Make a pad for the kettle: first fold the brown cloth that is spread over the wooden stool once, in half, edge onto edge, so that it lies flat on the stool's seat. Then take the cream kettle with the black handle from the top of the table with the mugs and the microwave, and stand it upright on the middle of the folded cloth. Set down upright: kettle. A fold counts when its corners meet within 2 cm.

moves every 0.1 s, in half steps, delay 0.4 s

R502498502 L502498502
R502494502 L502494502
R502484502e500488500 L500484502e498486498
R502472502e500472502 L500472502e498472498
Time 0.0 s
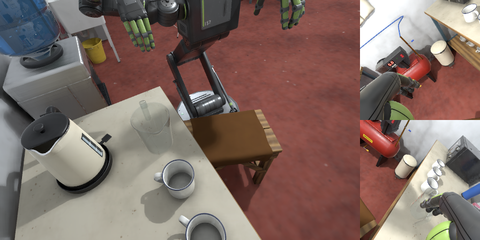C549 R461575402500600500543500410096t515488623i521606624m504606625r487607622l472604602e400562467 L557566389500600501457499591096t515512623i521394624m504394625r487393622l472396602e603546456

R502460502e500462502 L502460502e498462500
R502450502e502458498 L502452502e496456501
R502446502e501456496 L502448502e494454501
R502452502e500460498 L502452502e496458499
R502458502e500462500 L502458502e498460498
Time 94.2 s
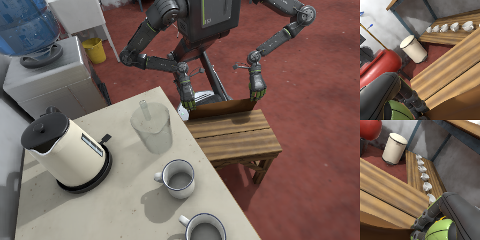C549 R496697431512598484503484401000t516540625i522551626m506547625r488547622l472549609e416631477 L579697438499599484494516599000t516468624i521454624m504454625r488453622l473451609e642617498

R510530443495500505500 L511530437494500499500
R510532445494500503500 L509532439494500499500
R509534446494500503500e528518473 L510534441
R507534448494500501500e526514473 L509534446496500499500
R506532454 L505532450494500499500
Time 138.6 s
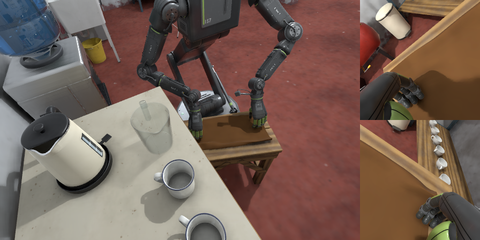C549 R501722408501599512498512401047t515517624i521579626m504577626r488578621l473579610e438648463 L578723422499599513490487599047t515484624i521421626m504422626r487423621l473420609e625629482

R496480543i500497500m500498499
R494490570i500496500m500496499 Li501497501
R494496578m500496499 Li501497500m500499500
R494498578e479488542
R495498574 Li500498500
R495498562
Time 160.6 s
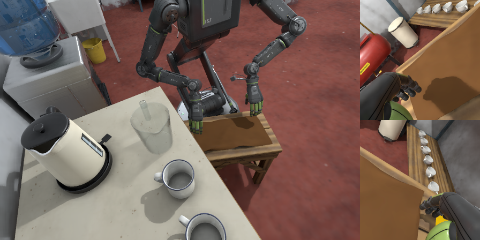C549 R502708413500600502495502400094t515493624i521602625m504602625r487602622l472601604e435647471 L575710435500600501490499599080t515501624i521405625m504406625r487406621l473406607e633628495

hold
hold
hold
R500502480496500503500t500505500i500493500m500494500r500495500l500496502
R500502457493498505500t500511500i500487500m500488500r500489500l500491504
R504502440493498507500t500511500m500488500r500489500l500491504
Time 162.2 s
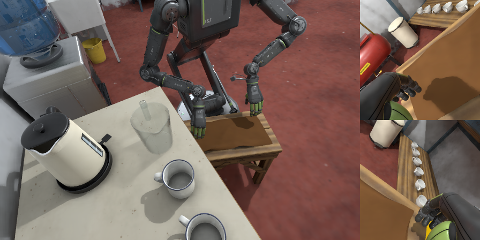C549 R503708393487598487501488401038t515518625i521570626m504571625r488572622l472573609e441650462 L575710435500600501490499599080t515501624i521405625m504406625r487406621l473406607e633627495

R502506445492500503500t500510497i500494498m500497499
R505506446492500503500t499500500i500502500m500500501
R505510450492500503500
R504518465i500503501e520500478
R500526480496500501500t500498501e516500485
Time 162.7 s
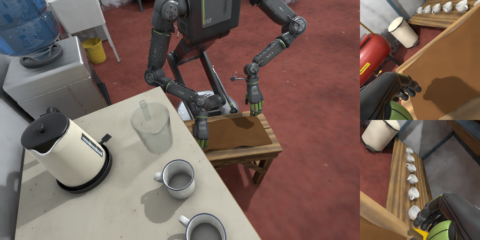C549 R503710376482596480503480402019t515529624i521563625m504564625r488565622l472567609e448651453 L575710435500600501490499599080t515501624i521405625m504406625r487406621l473406607e633627495

R501532492
R500532500
R499528508502500500500
R499522514506500501500
R496514523509500503500
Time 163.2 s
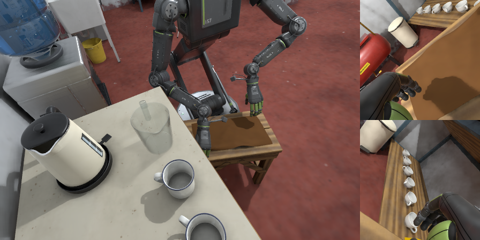C549 R504715365479595476504476403020t515529624i521564625m504565626r488565622l472567609e455651447 L575710435500600501490499599080t515501624i521405625m504406625r487406621l473406607e633628495

R495504529511498504500
R495500531511498504500
R497500529511500504500
R495500529511500504500
R495498531511498504500
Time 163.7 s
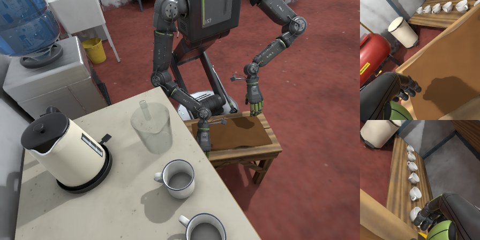C549 R503722369478596480504481402021t515529624i521564625m504565626r488565622l472567609e457652448 L575710435500600501490499599080t515501624i521405625m504406625r487406621l473406607e633628495

R497498527509498504500
R498500525507498505500
R498500521507498503500
R499500514504500501500
hold
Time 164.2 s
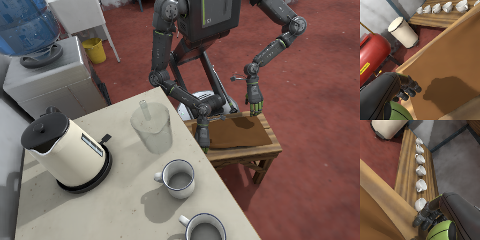C549 R502722378475596490506491401020t515529624i521564625m504565626r488565622l472567609e454652450 L575710435500600501490499599080t515501624i521405625m504406625r487406621l473406607e633628495

hold
hold
hold
R501494492500500498500
R501490482497502496500
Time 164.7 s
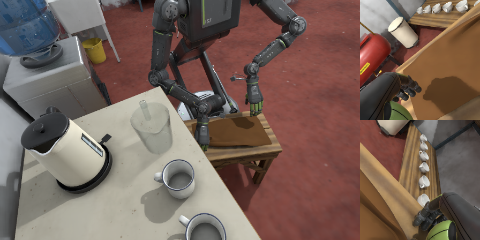C549 R502722382473596493507495400020t515529624i521564625m504565626r488565622l472567609e453652452 L575710435500600501490499599080t515501624i521405625m504406625r487406621l473406607e633628495

R502482477497502494500
R504474479497504492500
R504462489496504491500e485492495
R503454506494504489500e474492503
R501458528496504491500
R500470547499504492500
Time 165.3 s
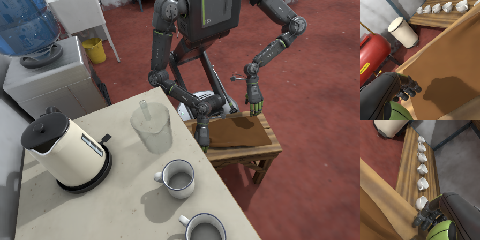C549 R502720378476597492505493400020t515529624i521564625m504565626r488565622l472567609e453652450 L575710435500600501490499599080t515501624i521405625m504406625r487406621l473406607e633628495

R498482555499504494500
R496490556499504496500
R498494545500504498500
R500496533
R499498518
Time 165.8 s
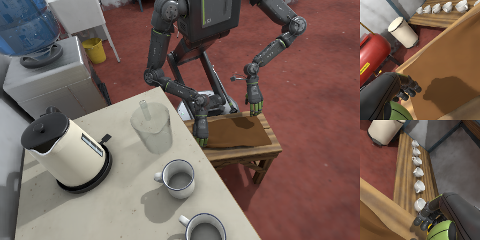C549 R503710384484598490501490401020t515529624i521564625m504565626r488565622l472567609e448651453 L575710435500600501490499599080t515501624i521405625m504406625r487406621l473406607e633628495

hold
hold
hold
R499510484498500498500
R500520467
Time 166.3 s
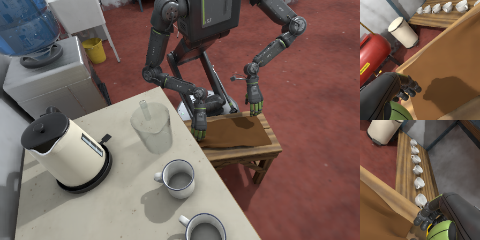C549 R503709393485598490498489401020t515529624i521564625m504565626r488565622l472567609e444651461 L575710435500600501490499599080t515501624i521405625m504406625r487406621l473406607e633628495

R499526462496498499500
R500530464
R500532478498498500500
R501528492
R500524500
R500522500e505500495
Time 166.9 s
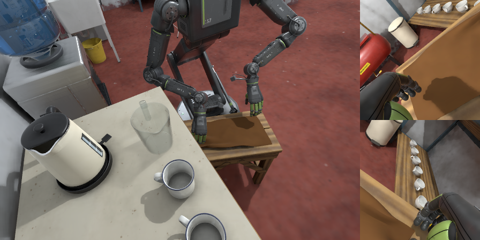C549 R502713387486598488499487401020t515529624i521564625m504565626r488565622l472567609e446651458 L575710435500600501490499599080t515501624i521405625m504406625r487406621l473406607e633628495

R500518500
R498512498
hold
R498504502
hold
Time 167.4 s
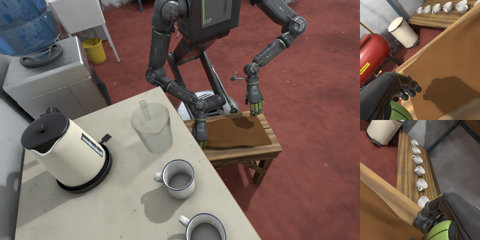C549 R502721384486598487500487401020t515529624i521564625m504565626r488565622l472567609e449652457 L575710435500600501490499599080t515501624i521405625m504406625r487406621l473406607e633627495

Rt501500500
hold
R498502500t502500500
hold
R498502498
R499500494
R498500490
R498502486
R498500486
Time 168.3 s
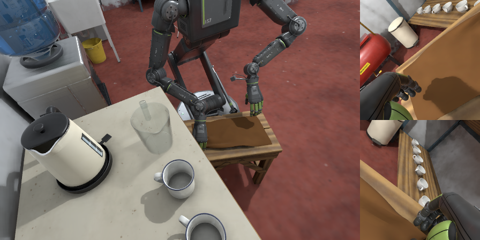C549 R502723384486598487500487401020t514529624i521564625m504565626r488565622l472567609e450652456 L575710435500600501490499599080t515501624i521405625m504406625r487406621l473406607e633627495

R498500486
R499500486
R500500488
R499498492
R499500496
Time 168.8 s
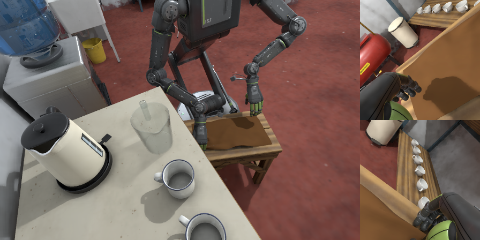C549 R502722381486598487500487401021t515529624i521564625m504565626r488565622l472567609e450652455 L575710435500600501490499599080t515501624i521405625m504406625r487406621l473406607e633627495

R500500498
hold
hold
R500488500
R500474500
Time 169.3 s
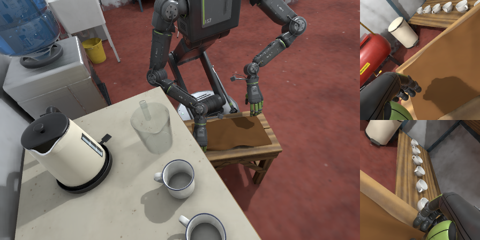C549 R502722378486598487500487401021t516529624i521564625m504565626r488565622l472567609e451652453 L575710435500600501490499599080t515501624i521405625m504406625r487406621l473406607e633627495

R502462500t499500500
R504460501
R506474501
R502490502
hold
hold
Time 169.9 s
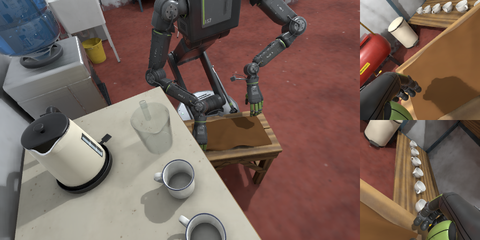C549 R502717378486598487500486401020t515529624i521564625m504565626r488565622l472567609e450651453 L575710435500600501490499599080t515501624i521405625m504406625r487406621l473406607e633627495

R501500494498500502500t500505500i500496500m500494499r500494500l500495500
R499502486499498504500
R501504482501498504500i500495500m500494500r500494500l501495500
R501508484501498506500t500500499i500499500m501500500l501497500
R501514494503496508500t501508498i500496499m500498500
R500516500505496507500t500502500i500498500m500499500l500499500
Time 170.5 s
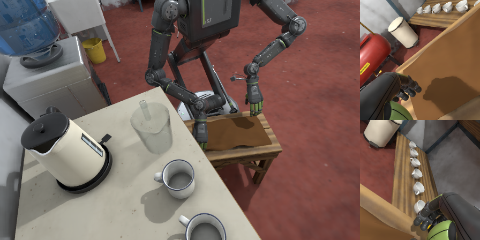C549 R503715378485598486500486401019t515530624i521563625m504563626r488563622l472566609e449651453 L575710435500600501490499599080t515501624i521405625m504406625r487406621l473406607e633627495

R501514504507498505500t501508498i500495499m500497499
R501512508509498504500t502517493i499490496m500494497
R501510508511498506500t500501500i500499500m500499500r500495500l500495500
R501510508511498506500t500505499i500497499m500498500
R499512508513498504500t501510496i500493498m500498500
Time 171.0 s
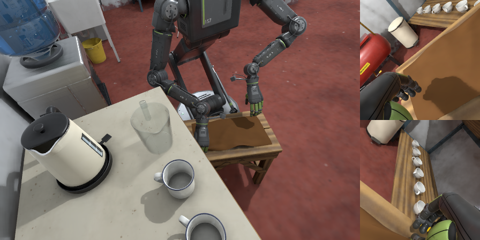C549 R502718375480597488503489401005t516538623i521558625m504558625r488558622l473560609e453651450 L575710435500600501490499599080t515501624i521405625m504406625r487406621l473406607e633627495

R499512508515500503500t499494502i500502501m500502501r500504499l500504500
R499506508t499490503i500504501
R500502510t500491503i500503501l500504500
R498502513498500500500
R499500508496500501500m500501500
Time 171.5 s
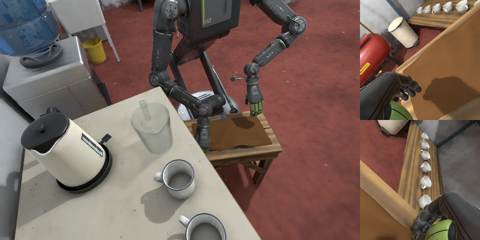C549 R502722377475597498505500400000t516545621i521554624m504554624r488553622l472555609e455651448 L575710435500600501490499599080t515501624i521405625m504406625r487406621l473406607e633627495

hold
R498500502
Rt501499501
hold
R498498502498500500500i500499500
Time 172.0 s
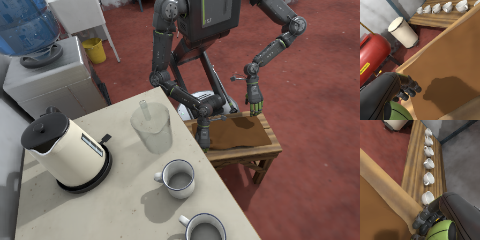C549 R502723379474597501505502400006t515537624i521558626m504557625r487558621l472560609e455652448 L575710435500600501490499599080t515501624i521405625m504406625r487406621l473406607e633627495

R497496509490500500500t501498501
R497496515482500499500
R496496521482500499500e482502524
R494498523487500498500
R495498519498500498500t500499500
R496500513508500501500
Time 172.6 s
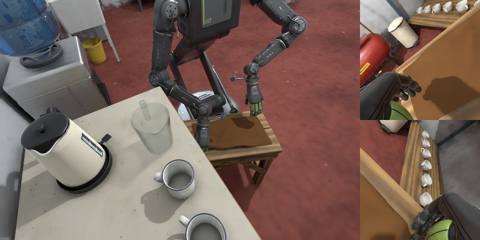C549 R502723380474597496505497400006t515537625i521557626m504557625r487558621l472560609e455652450 L575710435500600501490499599080t515501624i521405625m504406625r487406621l473406607e633627495

R499502504516500501500t500500499
R500502498520500500500
R500500498514500501500t499500500
hold
hold
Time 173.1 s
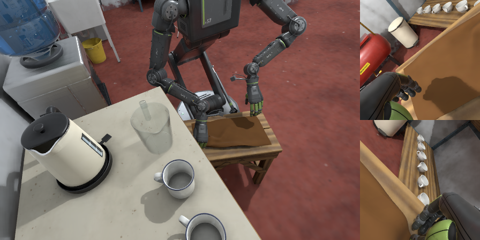C549 R501723385475597493505494400006t516536625i521557626m504557625r487558621l472560609e451652454 L575710435500600501490499599080t515501624i521405625m504406625r487406621l473406607e633628495

Ri500501500
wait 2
R500500500502500500500
R500500500504500499500
R500500498
R499502494502500500500
R499502492
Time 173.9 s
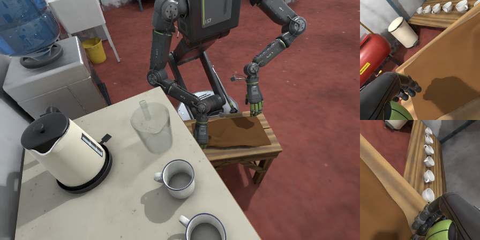C549 R501723385474597501505502400006t515536625i521557625m504557625r487558621l472560609e452652451 L575710435500600501490499599080t515501624i521405625m504406625r487406621l473406607e633628495

R498500488
R499500486
R500502488i501504501
R500502490
R499500492
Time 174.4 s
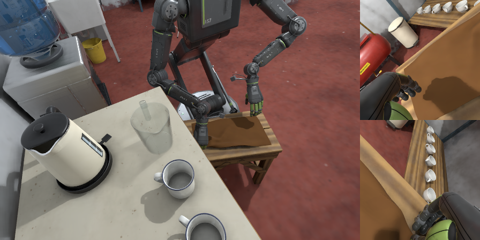C549 R501723384475597503505505400005t515536625i521555625m504557625r487558621l472560609e452651450 L575710435500600501490499599080t515501624i521405625m504406625r487406621l473406607e633628495

Rt501500500i500506502
R500502498
Ri500506502
hold
Ri500507502
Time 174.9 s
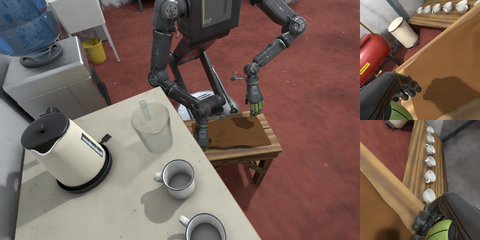C549 R500723381475597503505505400005t515536625i521555624m504557625r487558621l472560609e453651449 L575710435500600501490499599080t515501624i521405625m504406625r487406621l473406607e633628495

R500502500500500502500
R500500502i501507502
R500500502494500499500i501507502
R499502504481500495500
R499502508472502493500
R499502508472502493500
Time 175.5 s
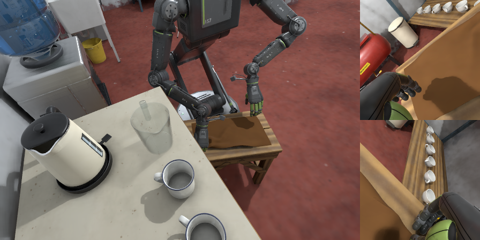C549 R501723381474596503505505400006t515536625i521556625m504557625r487558621l472560609e454651448 L575710435500600501490499599080t515501624i521405625m504406625r487406621l473406607e633628495

R499502504479500494500i500497499
R500502500489500498500i500495499
R501502494t501500500
R502502489
R502502487
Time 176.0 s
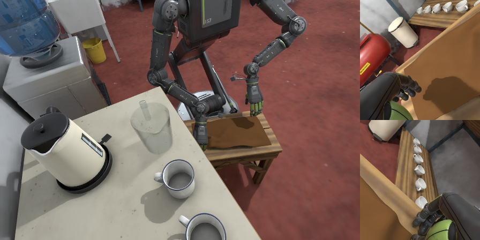C549 R501723381479597485504486401009t514536625i522563627m504557625r487558621l472560609e452652454 L575710435500600501490499599080t515501624i521405625m504406625r487406621l473406607e633628495

R501500486
R501500486
R502500487t502499500
R501500492
R501500494
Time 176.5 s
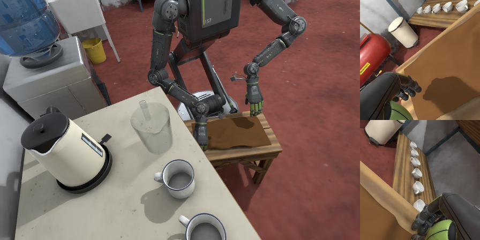C549 R501723379479596483504483402006t514537624i522558626m504557625r487558621l472560609e452653454 L575710435500600501490499599080t515501624i521405625m504406625r487406621l473406607e633628495

hold
hold
R500500500
hold
Rt502501500
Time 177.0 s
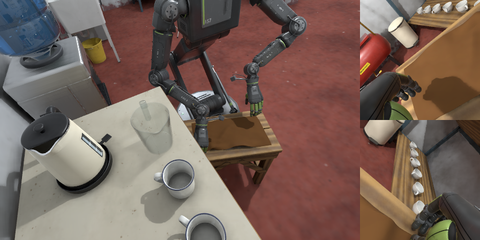C549 R502723376479596483504483402007t515536624i522558626m504557625r487558621l472560609e454653453 L575710435500600501490499599080t515501624i521405625m504406625r487406621l473406607e633628495

R500494500t502493500i499507500m500507500r500507500l500507500
R500476500t502478500i499518500m500517500r500516500l500517500
R499458506500500498500t500471499i499521500m500522500r500522501l501521501
R501448530505502495500t499480499i500520499l499519500
R506446556508502490500t498491500m500512500r500512500l500511499
R507454572510502488500l500505499
R506466580512504488500i500501500e468494536
R503476583512504488500e468492538
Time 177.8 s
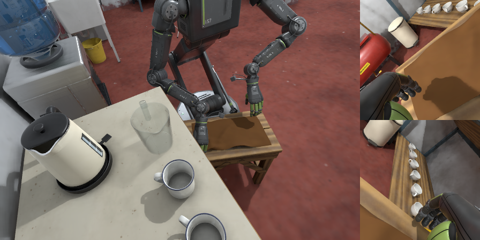C549 R502717377480597483503483401048t517513624i521576626m504576625r487576622l473579610e451652453 L575710435500600501490499599080t515501624i521405625m504406625r487406621l473406607e633628495

R501484585508502488500e470492546
R497490588508502490500e471490552
R495494586506504491500e473488552
R494496578504504491500
R494498570505502493500
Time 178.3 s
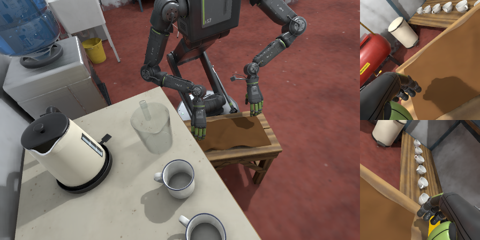C549 R503707398491599493499493400061t515509625i521584625m504584625r487585622l472587609e442650462 L575710435500600501490499599080t515501624i521405625m504406625r487406621l473406607e633627495

R497498553505500495500
R498498537504500497500
R499498518
hold
R500500500
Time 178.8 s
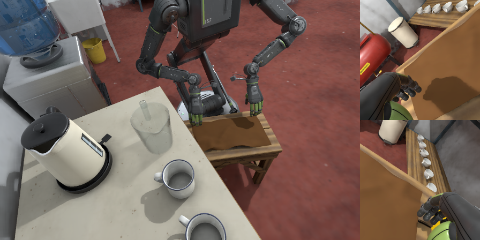C549 R502706420499600498497498400061t515509625i521584625m504584625r487585622l472587609e434647476 L575710435500600501490499599080t515501624i521405625m504406625r487406621l473406607e633627495

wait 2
R499500496t500501500i500498500m500499500r500499500l500499500
R499500484t500512500i500488500m500488500r500488500l500488500
R499502470501500504500i500488500l500488500
R498506456501498508500t500511500i500488500m500488500r500488500l500489500
R498508443499496508500t500510500i500488500m500488500r500488500l500488500
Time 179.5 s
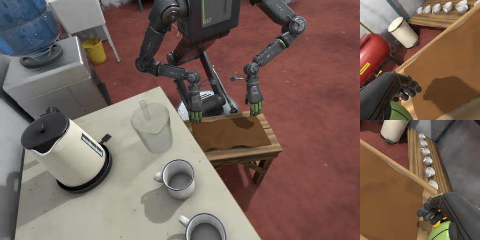C549 R502706424500600499497499400061t515509625i521584625m504584625r487585622l472587609e433646480 L575710435500600501490499599080t515501624i521405625m504406625r487406621l473406607e633627495

R499508439499496508500t500510500i500489500m500488500r500488500l500488500e516510452
R499508437500498510500t500511500i500495500m500494500r500494500l500495500e517508450
R497506440500498510500t500505500i500496500m500496500r500496500l500496500
R497506440500496510500t500504500m500498500
R499508439499496508500t501505498i500496499m500497499
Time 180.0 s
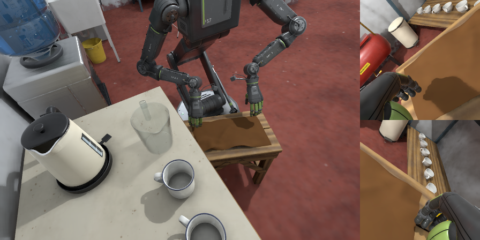C549 R501707412495600499498499400028t515524625i521566625m504567626r487567622l472569609e436648473 L575710435500600501490499599080t515501624i521405625m504406625r487406621l473406607e633627495

R499508439499496508500t500501500i500499500m500499500
R498506445499496508500t500501500
R498504454499498508500
R497504462499498506500
R499502474
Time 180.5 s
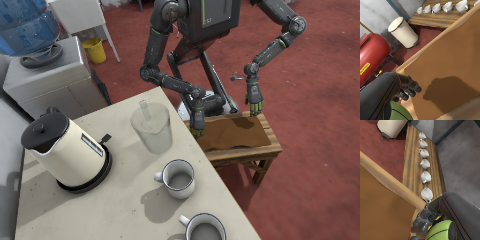C549 R501710395485599499501500400011t515534624i521560625m504560625r487561622l472563609e441650461 L575710435500600501490499599080t515501624i521405625m504406625r487406621l473406607e633627495

R500500488500500502500
hold
hold
hold
R500498500
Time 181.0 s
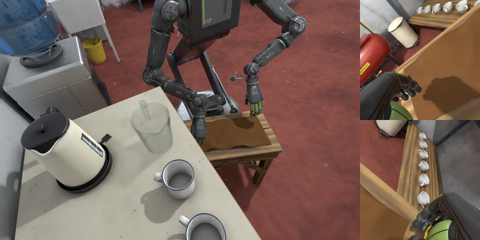C549 R500711384480598499503500400012t515534624i521560625m504560626r487561622l472563609e446650453 L575710435500600501490499599080t515501624i521405625m504406625r487406621l473406607e633627495

R500498510500500498500t500497500i500502500m500502500r500502500l500503500
R497500529497498494500
R493502550497496492500i500502500
R490502569496496491500e457488542
R491502577496496489500
R490504581496494487500
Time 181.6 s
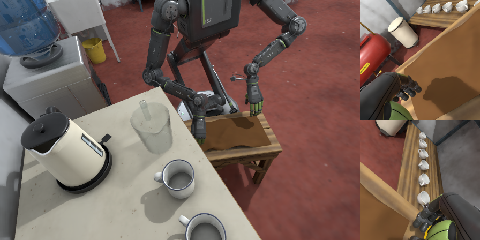C549 R500711386481598499503500400014t515532624i521561625m504561626r487562622l472564609e446650453 L575710435500600501490499599080t515501624i521405625m504406625r487406621l473406607e633627495

R490504579496494487500
R490504579496494487500
R491510573496494489500
R493522564499494492500e478484538
R497526551499496494500e487490527
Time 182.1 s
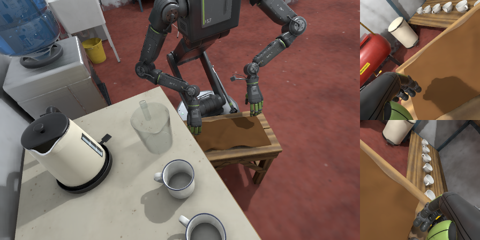C549 R498713406491599494508495400017t515531624i521563625m504562626r487563622l472565609e435647466 L575710435500600501490499599080t515501624i521405625m504406625r487406621l473406607e633627495

R497522537499496494500e492492522
R498514523
R499504508
hold
hold
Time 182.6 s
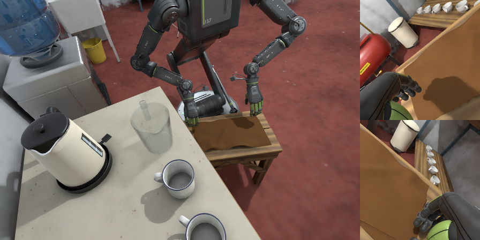C549 R496717423500600491512491401017t515531624i521563625m504562626r487563622l472565609e428642479 L575710435500600501490499599080t515501624i521405625m504406625r487406621l473406607e633628495

hold
R500508500
R500518500498500500500
R500522500
R498520500498500500500
R500512500
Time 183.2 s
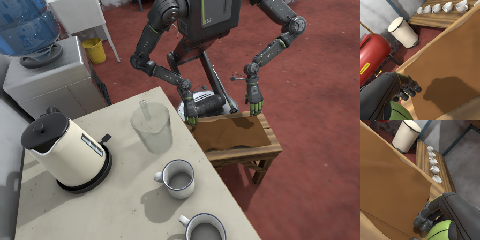C549 R496719425502600491513491401017t515531624i521563625m504562626r487563622l472565609e427641481 L575710435500600501490499599080t515501624i521405625m504406625r487406621l473406607e633628495

hold
hold
hold
hold
hold
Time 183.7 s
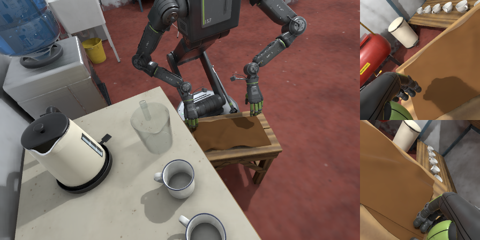C549 R496723425501599490513490401017t515531624i521563625m504562626r487563622l472565609e429643482 L575710435500600501490499599080t515501624i521405625m504406625r487406621l473406607e633628495

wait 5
R500504498504500501500
R499504496509498503500
R497504496508498501500
hold
Rm500501500
hold
hold
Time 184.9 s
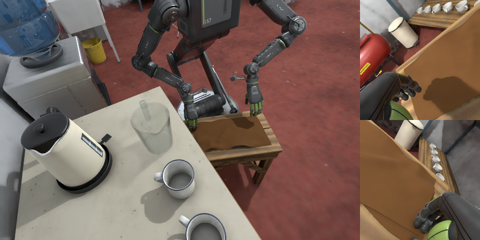C549 R496723425501600494514494401017t515531624i521562625m504562625r487563622l472565609e429643480 L575710436500600501490499599080t515501624i521405625m504406625r487406621l473406607e633628495

R498504500500502502500t500505500i500495500m500495500r500494500l501494500
R498504502502502502500
R499504504t500505500i500494500m500495500l500494500
R499504506t500501500i500498500m500499500r500495499l500494500
R497504509498500500500t501515495i500492497m500496498r500495500l500495500
Rt503526489i499485494m500492497r500495500l500495500
Rt503526488i499485494
